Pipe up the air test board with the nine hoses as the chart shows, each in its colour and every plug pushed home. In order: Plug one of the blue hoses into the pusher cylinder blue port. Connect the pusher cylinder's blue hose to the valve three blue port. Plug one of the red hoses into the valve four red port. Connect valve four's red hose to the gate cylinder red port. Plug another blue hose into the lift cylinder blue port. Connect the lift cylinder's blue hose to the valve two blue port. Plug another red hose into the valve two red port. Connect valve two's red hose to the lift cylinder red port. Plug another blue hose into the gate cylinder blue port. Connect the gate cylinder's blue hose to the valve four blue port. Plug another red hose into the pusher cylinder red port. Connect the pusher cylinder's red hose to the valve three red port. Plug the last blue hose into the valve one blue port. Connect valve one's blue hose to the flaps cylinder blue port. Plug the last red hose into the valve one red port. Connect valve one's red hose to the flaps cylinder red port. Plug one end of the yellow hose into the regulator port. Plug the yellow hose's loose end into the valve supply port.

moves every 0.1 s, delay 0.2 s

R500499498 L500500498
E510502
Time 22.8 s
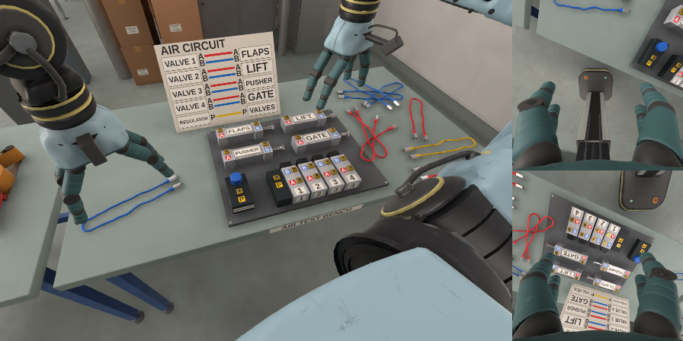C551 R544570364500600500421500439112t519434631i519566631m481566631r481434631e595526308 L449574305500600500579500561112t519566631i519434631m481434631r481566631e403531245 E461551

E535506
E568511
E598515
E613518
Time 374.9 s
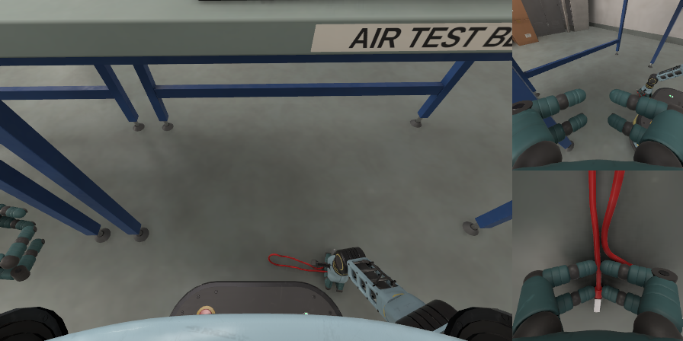C558 R568733289500600500517500599002t519492608i519510607m481511607r481490607e572616245 L410596288567534566570500429026t519521609i519479609m481479609r481521609e416590189 E500557

R494461500506493510500
R492449499509489514500
R490439498511486515500
R489435496513485516500
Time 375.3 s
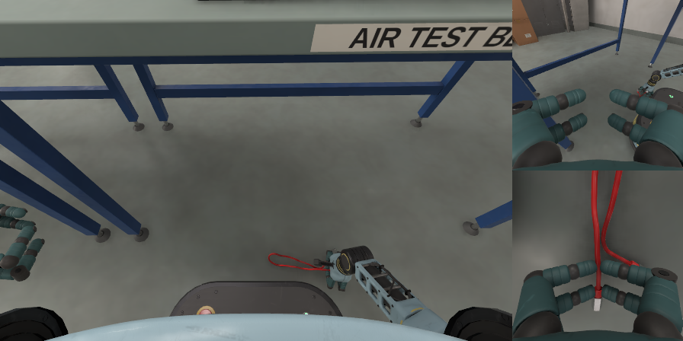C558 R566723289493600505513496599002t519492608i519510608m481511607r481490607e578615236 L410596288567534566570500429026t519521609i519479609m481479609r481521609e416590189 E500557

R489433495513485515500
R490433494514485515500
R492433495515486514500
R493433495515486514500
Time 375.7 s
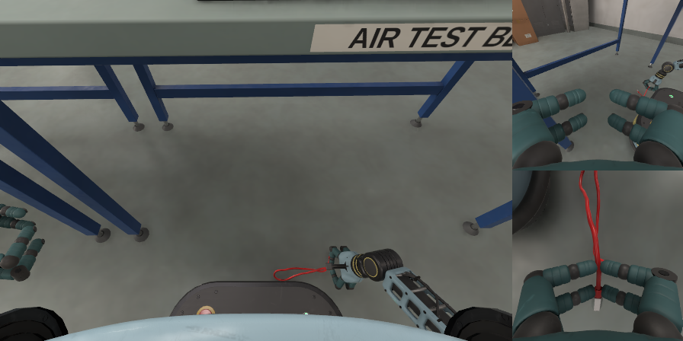C558 R563701289475595517498482598002t519492608i519510608m481511607r481490607e593606221 L410596288567534566570500429026t519521609i519479609m481479609r481521609e416590189 E500557

R495433495516486514500
R496433495516487514500
R499432495517488514500
R501433495517488514500e529440494
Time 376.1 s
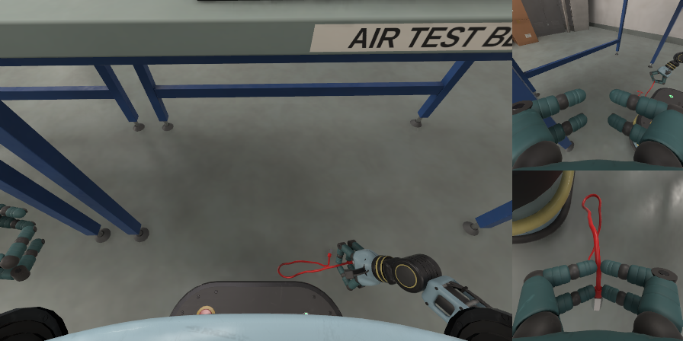C558 R561678287458586528486463592002t519492608i519510608m481511607r481490607e607591213 L410596288567534566570500429026t519521609i519479609m481479609r481521609e416590189 E500557

R504433496517488513500e500464465
R508434497518489512500e466496439
R514434496519490511500e445514431
R518434495521490510500e440520443
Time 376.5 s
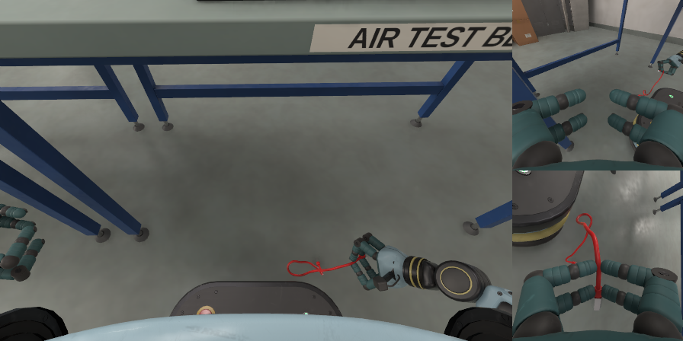C558 R562655286442573537481444581002t519492608i519511608m481511607r481490607e617572209 L410596288567534566570500429026t519521609i519479609m481479609r481521609e416590189 E500557

R520435495521490509500e442524460
R522436496522491509500e446529475
R523438496522492508500e451535489
R524438496522492507500e458539501
